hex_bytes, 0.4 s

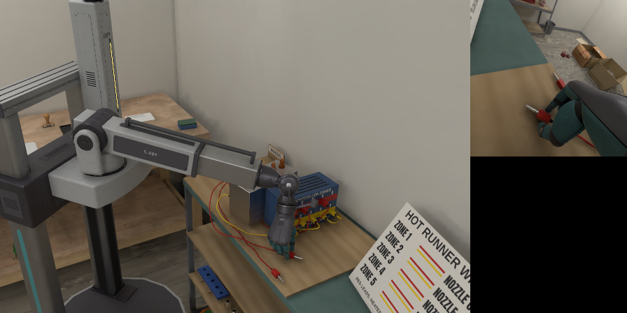R 190 1007 1185, 23 96 13, -46 22 -86, 8, tips 15 28 122, 15 67 123, 6 36 86, -8 31 78, -18 32 70. Base. Camera 1884, 1 48 88, 100 -1 0

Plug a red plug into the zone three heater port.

800800800800800800FAD8028468008077F7801800800800800800800800800800800800800
